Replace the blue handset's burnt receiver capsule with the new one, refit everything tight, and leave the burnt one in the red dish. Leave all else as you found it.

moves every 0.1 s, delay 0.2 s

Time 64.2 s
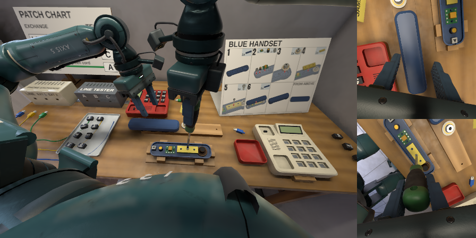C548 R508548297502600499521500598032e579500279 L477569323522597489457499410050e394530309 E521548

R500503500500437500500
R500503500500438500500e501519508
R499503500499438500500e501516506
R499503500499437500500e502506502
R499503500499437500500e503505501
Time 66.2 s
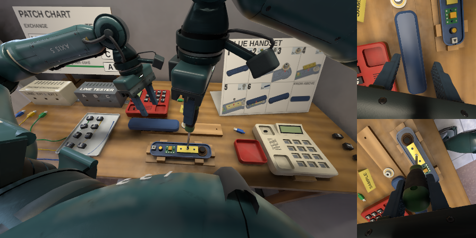C548 R508546297498600501464500407032e580514285 L477569323522597489457499410050e394530309 E521548

R543487527500516500500e530489483 L509502493501497502500
R549493531500519500500e530499485 L518504485502494504500
R553497532500520500500e528504486 L529506476502490506500
R553497532500520500500e524504487 L537507469503487508500
R553497532500520499500e520495485 L544508463503485509500
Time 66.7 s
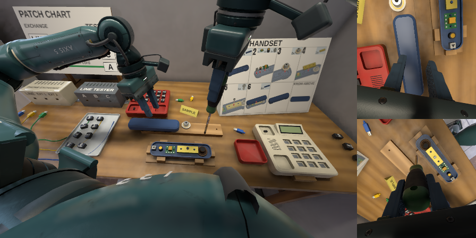C548 R527539309498600501441500419032e594510277 L482570319519598492463500407031e400528315 E521548

R553496532500520499500e516491485 L546509461503485510500
R551496531501520499500e512495489 L542510463502486509500
R549497530501519499500e508500493 L535513469501487508500
R543497526501516499500e504500497 L521515481500491504500
R534497521500513499500e501500498 L509515492500496501500
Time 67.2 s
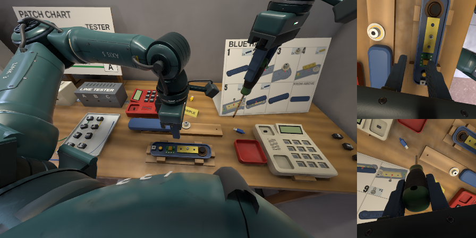C548 R554537326498600502416500446032e601509272 L503575300503600500487500401031e436520330 E521548

R522498515500509500500 L502510497
R513499509500506500500
R506500504
hold
hold
